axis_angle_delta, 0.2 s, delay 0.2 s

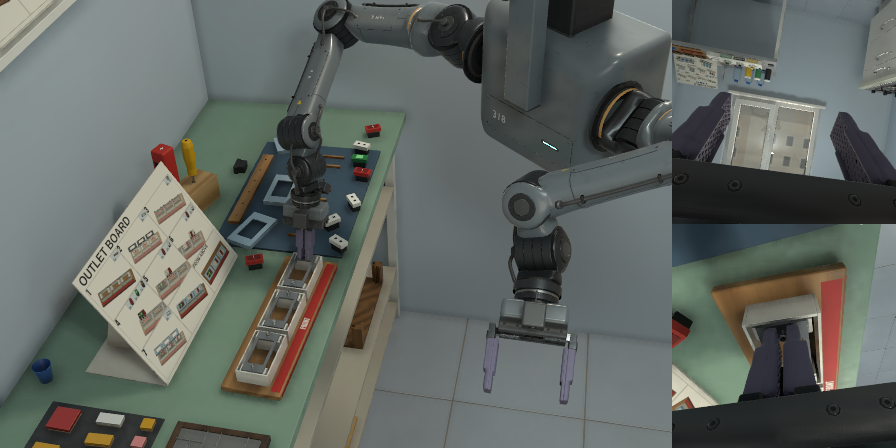R 378 -384 66, 22 15 -96, -62 78 -2, 8. L 512 431 420, 66 56 -50, -64 77 0, 94. Base. Camera 1165 1009 1403, -42 -66 -62, -81 58 -7

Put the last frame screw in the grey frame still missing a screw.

right position: 0.0 0.0 0.0; rotation: -0.96 0.26 -0.08 0.1; gripper: 1.8
left position: 0.0 0.0 0.0
base: 0.0 0.0 0.0
